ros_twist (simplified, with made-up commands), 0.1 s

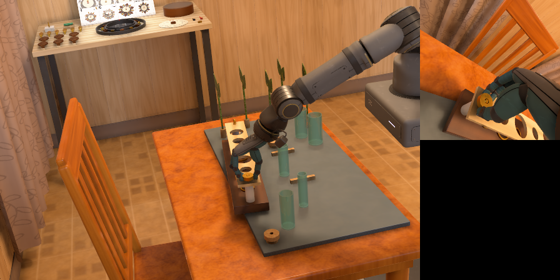R 581 197 113, 0 1 -100, 95 -31 0, 20, tips 11 21 105, 18 54 106, 3 54 105. Base. Camera 752 1483 845, -6 -90 -43, -99 12 -11

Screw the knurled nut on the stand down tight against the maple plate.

twist: {linear: {x: 0.000, y: 0.000, z: 0.000}, angular: {x: 0.00, y: -0.01, z: -0.71}}
gripper: {position: 0.005}
thumb: {thumb_x: 0.000, thumb_y: 0.000, thumb_z: 0.000}
index: {index_x: 0.000, index_y: 0.000, index_z: 0.000}
middle: {middle_x: 0.000, middle_y: 0.000, middle_z: 0.000}
cmd_vel: {linear: {x: 0.000, y: 0.000}, angular: {z: 0.00}}
